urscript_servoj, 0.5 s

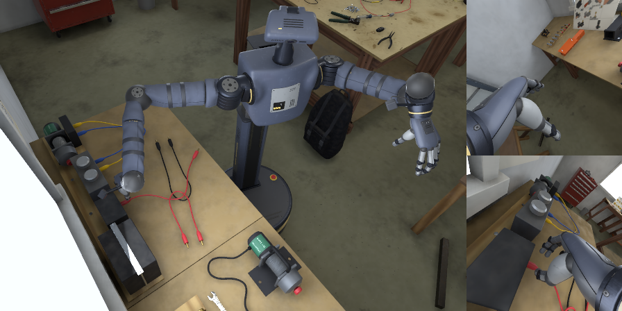R joints 75 104 -96 91 -106 101 -24, 191 -694 107, 2 -8 -100, -98 -22 0, 34, tips 15 22 124, 24 71 125, 6 71 125, -10 40 66, -22 39 60. L joints 100 31 -55 87 65 -107 45, 586 170 461, 0 0 -100, -100 0 0, 96, tips 15 12 123, 21 -106 124, 4 -106 125, -13 -107 122, -28 -104 102. Torso joints 752. Base. Camera 962 -593 1248, -56 26 -79, 36 93 5
servoj([1.3142, 1.8231, -1.6758, 1.5840, -1.8523, 1.7696, -0.4222]) # right
rq_move(165) # right
set_thumb([0.015, 0.022, 0.124]) # right
set_index([0.024, 0.071, 0.125]) # right
set_middle([0.006, 0.071, 0.125]) # right
set_ring([-0.010, 0.040, 0.066]) # right
set_little([-0.022, 0.039, 0.060]) # right
servoj([1.7414, 0.5486, -0.9567, 1.5267, 1.1338, -1.8759, 0.7845]) # left
rq_move(0) # left
set_thumb([0.015, 0.012, 0.123]) # left
set_index([0.021, -0.106, 0.124]) # left
set_middle([0.004, -0.106, 0.125]) # left
set_ring([-0.013, -0.107, 0.122]) # left
set_little([-0.028, -0.104, 0.102]) # left
set_torso([0.752])
set_base([0.000, 0.000, 0.0000])

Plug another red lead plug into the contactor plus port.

servoj([1.3185, 1.8315, -1.6668, 1.6034, -1.7999, 1.8129, -0.3278]) # right
set_index([0.023, 0.071, 0.125]) # right
set_little([-0.021, 0.040, 0.059]) # right
set_base([0.000, 0.000, 0.0002])
